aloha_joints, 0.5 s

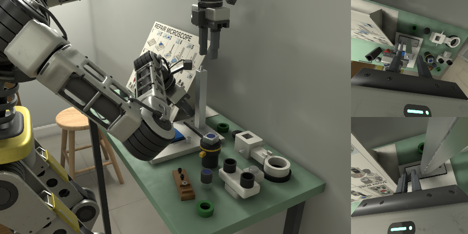R joints 43 24 -68 110 14 -88 66, 470 -49 63, 61 4 -79, 6 -100 0, 11. L joints 103 -13 -96 44 -75 93 -119, 505 -91 251, 0 0 -100, 8 -100 0, 40. Torso joints 405. Base. Camera 78 -847 484, 36 82 -44, 92 -40 -1
[1.794, -0.223, -1.680, 0.762, -1.305, 1.621, -2.078, 0.36, 0.746, 0.412, -1.185, 1.923, 0.243, -1.535, 1.155, 0.10, 0.405, 0.000, 0.000, 0.000]

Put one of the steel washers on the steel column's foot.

[1.794, -0.222, -1.680, 0.762, -1.305, 1.620, -2.079, 0.36, 0.734, 0.399, -1.191, 1.844, 0.225, -1.459, 1.144, 0.08, 0.405, 0.000, 0.000, 0.000]
